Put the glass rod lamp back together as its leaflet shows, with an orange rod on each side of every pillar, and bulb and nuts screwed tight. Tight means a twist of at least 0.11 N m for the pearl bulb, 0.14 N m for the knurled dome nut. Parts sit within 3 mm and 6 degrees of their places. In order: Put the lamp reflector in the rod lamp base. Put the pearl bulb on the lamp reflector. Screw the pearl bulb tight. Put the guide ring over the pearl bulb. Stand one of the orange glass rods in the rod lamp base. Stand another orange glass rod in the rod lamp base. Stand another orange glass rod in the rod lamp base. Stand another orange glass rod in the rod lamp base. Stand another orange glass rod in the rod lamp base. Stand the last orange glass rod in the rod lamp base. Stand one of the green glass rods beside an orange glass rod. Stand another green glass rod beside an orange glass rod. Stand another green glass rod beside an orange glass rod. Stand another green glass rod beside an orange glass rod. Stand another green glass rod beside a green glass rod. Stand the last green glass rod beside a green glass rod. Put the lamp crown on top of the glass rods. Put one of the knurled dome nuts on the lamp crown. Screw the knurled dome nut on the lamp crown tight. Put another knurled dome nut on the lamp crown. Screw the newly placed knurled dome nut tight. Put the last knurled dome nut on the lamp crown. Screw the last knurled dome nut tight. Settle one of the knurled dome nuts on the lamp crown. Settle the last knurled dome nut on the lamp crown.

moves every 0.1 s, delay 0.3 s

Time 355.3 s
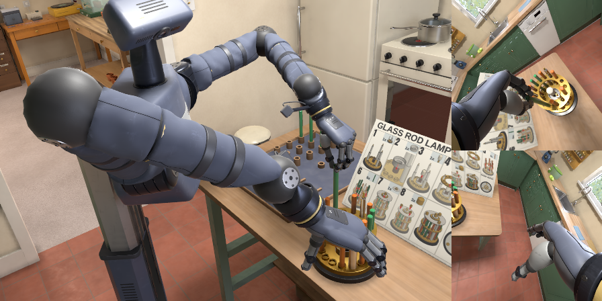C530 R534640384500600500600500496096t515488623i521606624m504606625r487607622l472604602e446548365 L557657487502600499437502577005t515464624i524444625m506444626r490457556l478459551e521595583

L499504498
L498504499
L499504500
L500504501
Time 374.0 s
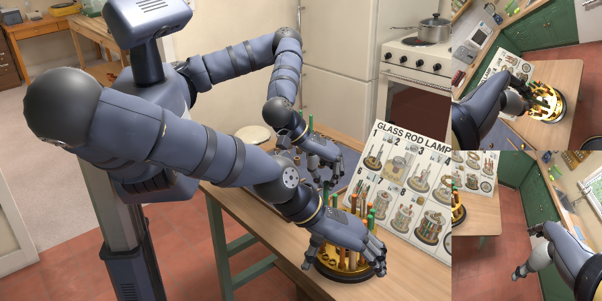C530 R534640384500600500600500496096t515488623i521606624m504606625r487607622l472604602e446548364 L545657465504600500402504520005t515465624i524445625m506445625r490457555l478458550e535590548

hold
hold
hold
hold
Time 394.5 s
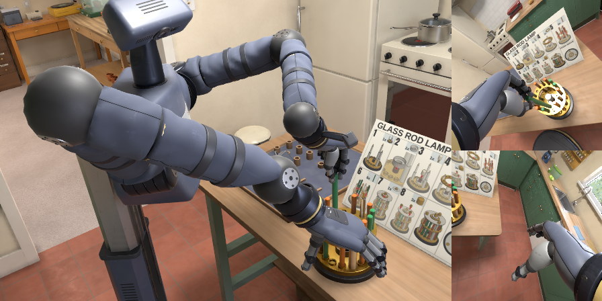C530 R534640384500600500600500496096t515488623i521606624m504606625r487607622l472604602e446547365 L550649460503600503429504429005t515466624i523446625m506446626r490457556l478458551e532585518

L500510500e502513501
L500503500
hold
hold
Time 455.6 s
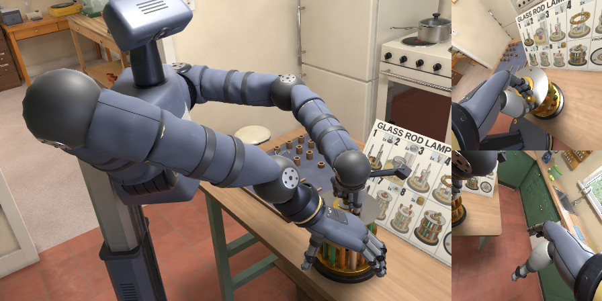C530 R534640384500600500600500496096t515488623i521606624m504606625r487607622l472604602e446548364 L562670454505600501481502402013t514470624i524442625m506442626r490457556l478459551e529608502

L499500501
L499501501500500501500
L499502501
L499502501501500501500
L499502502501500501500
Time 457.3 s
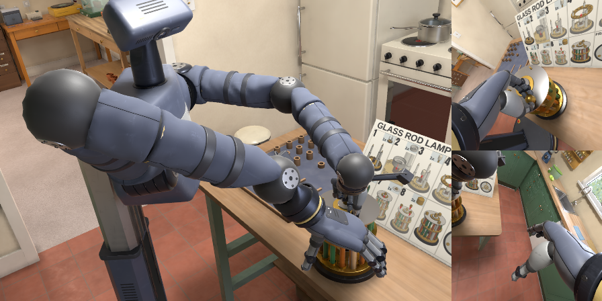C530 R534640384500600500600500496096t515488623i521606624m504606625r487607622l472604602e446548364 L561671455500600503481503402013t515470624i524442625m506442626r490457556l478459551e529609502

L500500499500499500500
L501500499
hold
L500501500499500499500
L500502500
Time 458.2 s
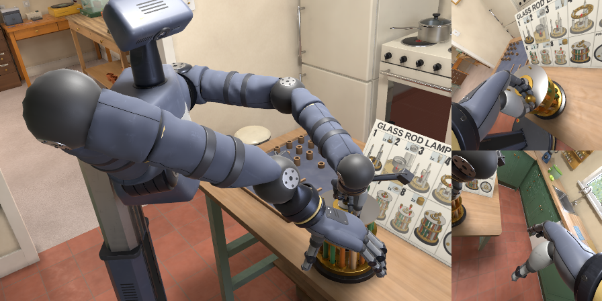C530 R534640384500600500600500496096t515488623i521606624m504606625r487607622l472604602e446548364 L561672455501600502482502402013t515470624i524442625m506442626r490457556l478459551e529610501

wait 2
L500501501
L500502502
L500502501
L501502501499501501500
hold
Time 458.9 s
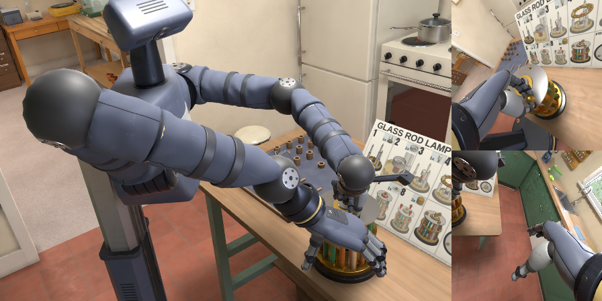C530 R534640384500600500600500496096t515488623i521606624m504606625r487607622l472604602e446548364 L561673455501600503482503402013t515470624i524442625m506442626r490457556l478459551e529610501

L501500501500500500500
hold
Lt503484496
hold
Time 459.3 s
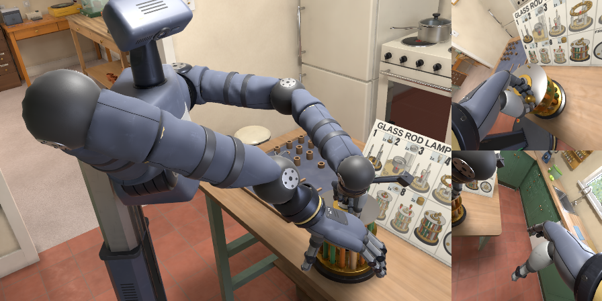C530 R534640384500600500600500496096t515488623i521606624m504606625r487607622l472604602e446548364 L561673455500600502481502402013t515470624i524442625m506442626r490457556l478459551e529610502

hold
L501501501
L501501501499501500500e501505503
L501501501499503500500
L501502501500505500500e502505504
L501501501500507500500
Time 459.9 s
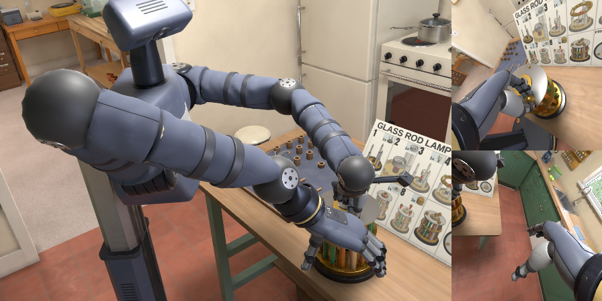C530 R534640384500600500600500496096t515488623i521606624m504606625r487607622l472604602e446548364 L561673455500600502481502402013t515470624i524442625m506442626r490457556l478459551e529611502

L501501501500510500500
L501501501500514500500
L501501501500516500500e504501511
Re502498499 L501501500500517500500e504505512
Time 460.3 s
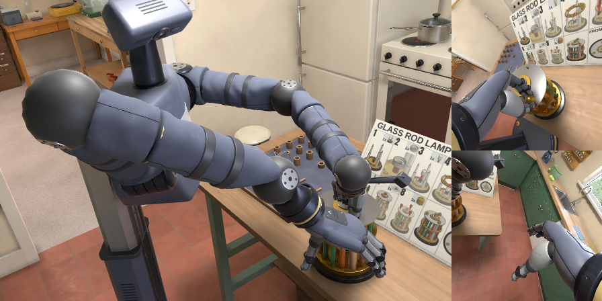C530 R534640384500600500600500496096t515488623i521606624m504606625r487607622l472604602e446548365 L561674455500600501473501404013t516471625i524442625m506443625r490457556l478459551e530612505

L501501500500517500500
L501500500500518500500
L501501500500518500500e505502514
L501501500500518500500e504507515
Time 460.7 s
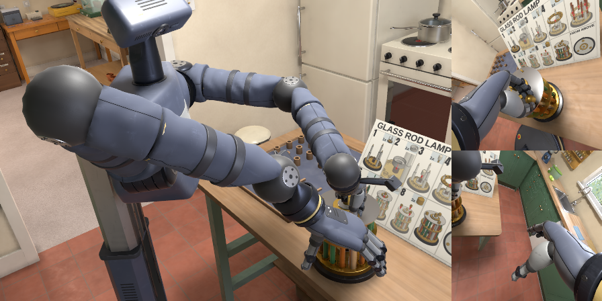C530 R534641384500600500600500496096t515488623i521606624m504606625r487607622l472604602e446548364 L561674455501600501450501413013t516471625i524442625m506443625r490457556l478459551e532612510

L501501500500518500500
L501501500500518500500e504504515
L500501500500517500500e503509516
L500501500500517501500t501484495m500504498
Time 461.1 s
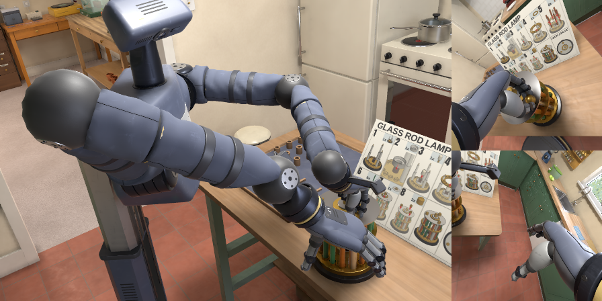C530 R534640384500600500600500496096t515488623i521606624m504606625r487607622l472604602e446547364 L562674455501600501429501430013t516471625i524442625m506443625r490457556l478459551e534612516

L500501500500518500500
L500501500500518500500e504490514
L500501500500518500500
L500501500500518500500
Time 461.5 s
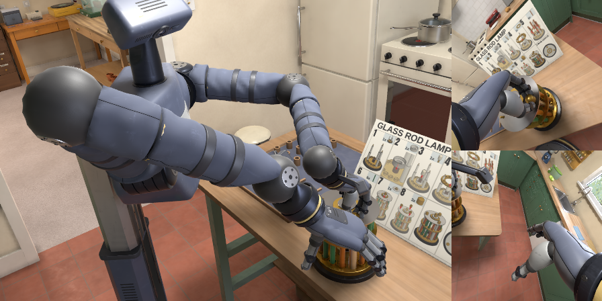C530 R534640384500600500600500496096t515488623i521606624m504606625r487607622l472604602e446547364 L562674455501600501413501451013t516470625i524441625m506443625r490457556l478459551e535613523

L500501500500517501500
L500501500500517501500
L500501499500518500500
L500501499500518500500
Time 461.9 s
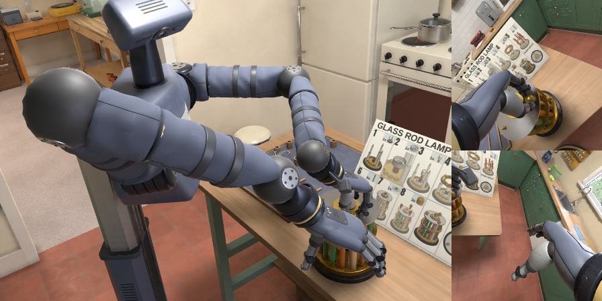C530 R534640384500600500600500496096t515488623i521606624m504606625r487607622l472604602e446548365 L562674455502600501403502476013t516470624i524441625m507443625r490457556l478459551e536610529

L500501499499518500500
L499501499499518500500
L499501500500517501500
L500501500500517501500
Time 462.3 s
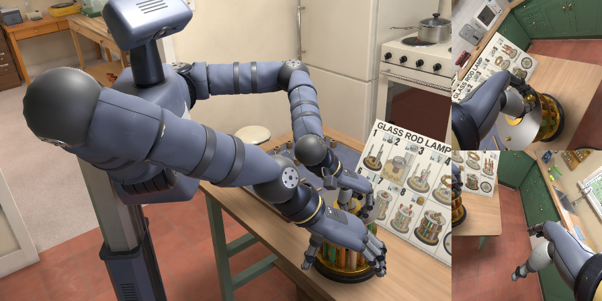C530 R534640384500600500600500496096t515488623i521606624m504606625r487607622l472604602e446548365 L562674455502600500400502503013t516470624i524441625m507442625r490457556l478459551e537608536

L500501500500518500500t500485495
L500501500500518500500
L500501499500518500500
L500500500500517501500
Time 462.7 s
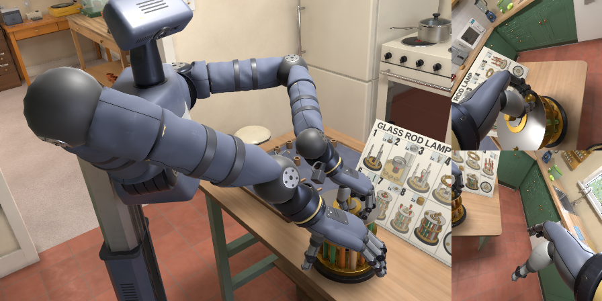C530 R534640384500600500600500496096t515488623i521606624m504606625r487607622l472604602e446548365 L562674455501600500404502529013t516470624i524441625m507442625r490457556l478459551e536606542

L500500500500517501500
L500500500500518500500
L500500500500518500500
L500500500499517500500
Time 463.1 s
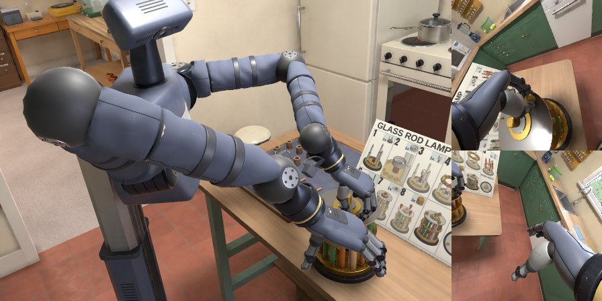C530 R534640384500600500600500496096t515488623i521606624m504606625r487607622l472604602e446548365 L562674455501600500415501553013t515469624i524441625m507442625r490457556l478459551e536605547

L499501500500517500500
L499501500500517501500
L499501500500516501500
L499500501500514500500
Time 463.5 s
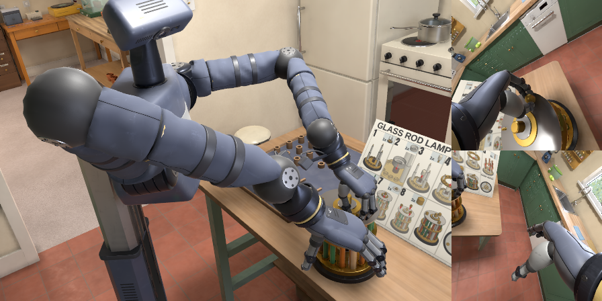C530 R534640384500600500600500496096t515488623i521606624m504606625r487607622l472604602e446548365 L562674455501600499432502574013t515469624i524441625m507442625r490457556l478459551e535604551

L499500501500511500500
L499501501500508500500
L499501501500506500500
hold
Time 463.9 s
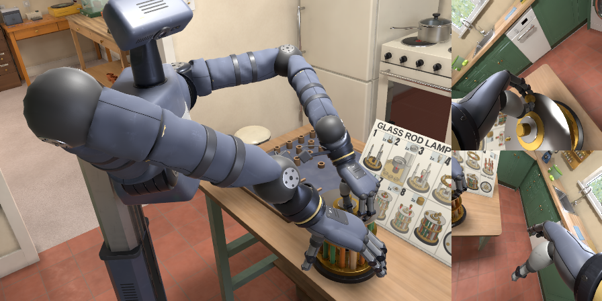C530 R534640384500600500600500496096t515488623i521606624m504606625r487607622l472604602e446548365 L562674455501600499451501587013t515469624i525441625m507442626r490457556l478459551e535603552

hold
hold
hold
hold
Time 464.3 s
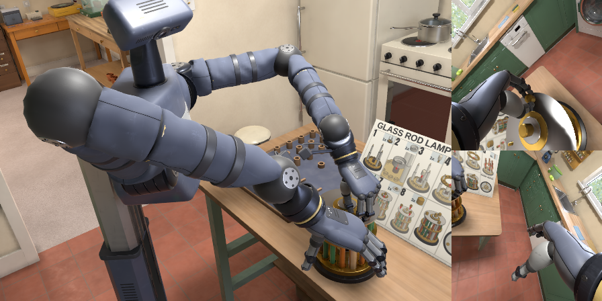C530 R534640384500600500600500496096t515488623i521606624m504606625r487607622l472604602e446548365 L562674455501600498457502590014t515470624i525440626m507441626r490457556l478459551e535603553

Lt501493498i499505499m500503499
Lt500501500i500501500m500501500
Lt500502500i500499500m500498500
Lt500503500i500497500m500497500
Lt500503500i500496500m500496500
L500500500t500506500i500492499m500490499r500501502l500501501
Lt500503500i499493499m500490499r500503503l501503503
Lm500494499r500502506l501502505
Li499499500m500499500r500501504
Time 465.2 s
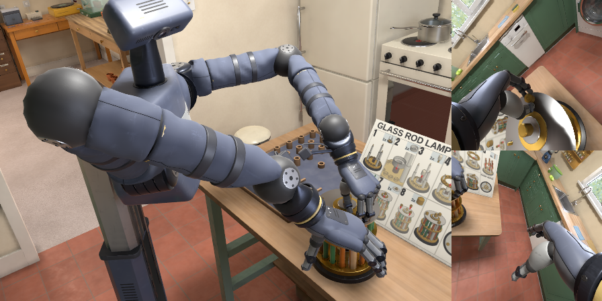C530 R534640384500600500600500496096t515488623i521606624m504606625r487607622l472604602e446548365 L562674455500600499457501590021t515473624i525437626m507438626r490457556l478459551e535603553

Lr500500503
Lr500500502l500499503
Lr500500502
Lr500500502l500500503
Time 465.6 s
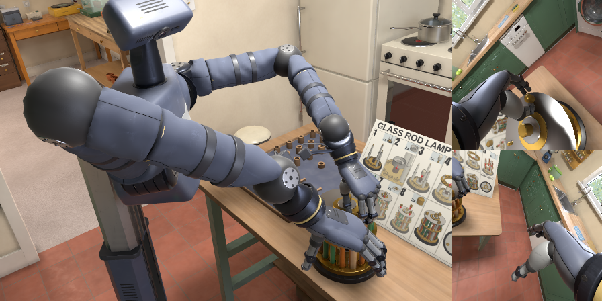C530 R534640384500600500600500496096t515488623i521606624m504606625r487607622l472604602e446548365 L562674455500600499457501590030t514476624i524431625m507430625r490460562l479461556e535603552

Lr500500502
Lr500500502
L500500500500499500500r500500502
L500499500500497500500
L499499500500494500500
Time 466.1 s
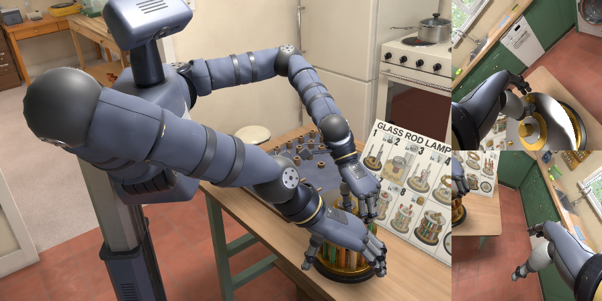C530 R534640384500600500600500496096t515488623i521606624m504606625r487607622l472604602e446548365 L562674455500600499457501590029t514476624i524432625m507431625r490460564l478461559e535603552

L499500500500491500500
L499501500500488500500
L499500500500486500500
L500500500501484500500
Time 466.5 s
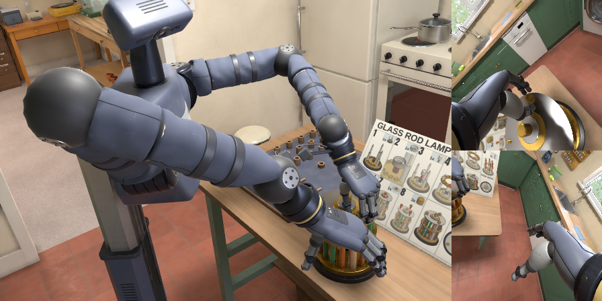C530 R534640384500600500600500496096t515488623i521606624m504606625r487607622l472604602e446548365 L562674455501600499449501586029t514476624i524432625m507431625r490460566l478461559e535603552

L500500500501483500500
L500500500500482500500
L500500500500482500500
L500500500500482500500
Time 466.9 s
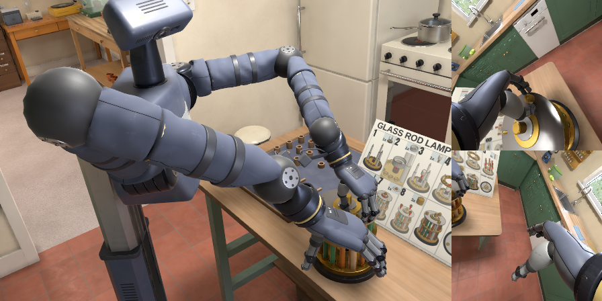C530 R534640384500600500600500496096t515488623i521606624m504606625r487607622l472604602e446548365 L562674455501600499431501572029t514476624i524432625m507431625r490460566l478461559e535604550

L501500500500483500500
L500500500500483500500
L500499500500482500500
L500499500501482500500
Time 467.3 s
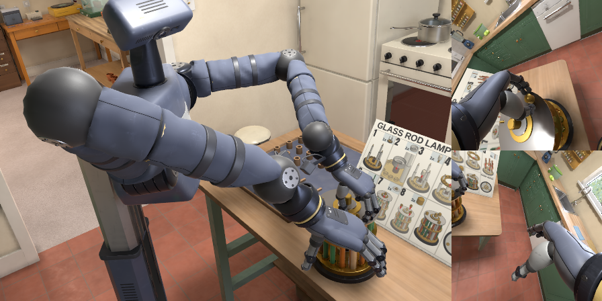C530 R534640384500600500600500496096t515488623i521606624m504606625r487607622l472604602e446548365 L562674455501600499415501553029t514476624i524432625m507431625r490460566l478461559e536605547

L500500500501483500500
L499500500500483500500
L499500500500483500500
L500500501501482500500
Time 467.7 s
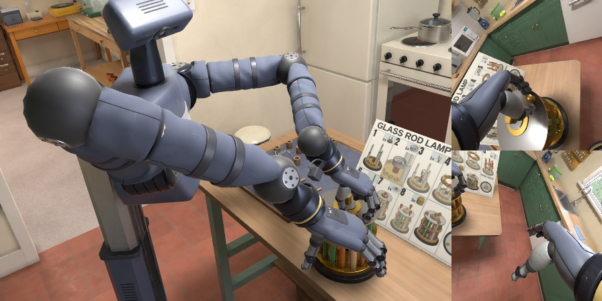C530 R534640384500600500600500496096t515488623i521606624m504606625r487607622l472604602e446548365 L562674455501600500403501526029t514476624i524432625m507431625r490460566l478461559e537606541

L500499500501482500500
L500499500500483500500
L500500500500483500500
L500500501500482500500
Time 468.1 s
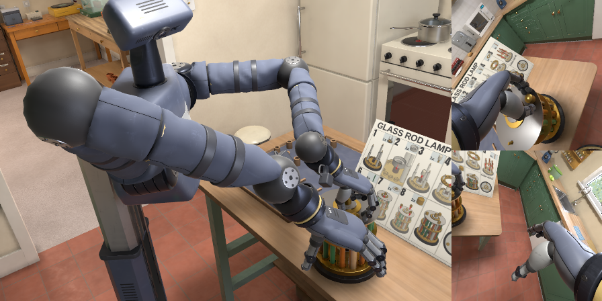C530 R534640384500600500600500496096t515488623i521606624m504606625r487607622l472604602e446548365 L562674455501600500400501499029t514476624i524432625m507431625r490460566l478461559e537607534

L500500500500482500500
L499500500500483500500e498508485
L499499500500483500500e497515486
L500499500501483500500
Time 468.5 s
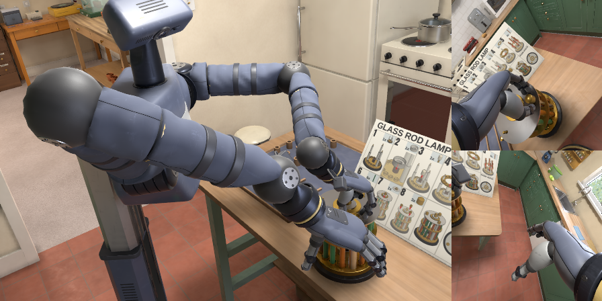C530 R534640384500600500600500496096t515488623i521606624m504606625r487607622l472604602e446548365 L562674455500600500404500473029t514476624i524432625m507431625r490460566l478461559e536609528

L500500500501483500500e496510485
L500500500500482500500
L500499500500482500500
L500500500500483500500
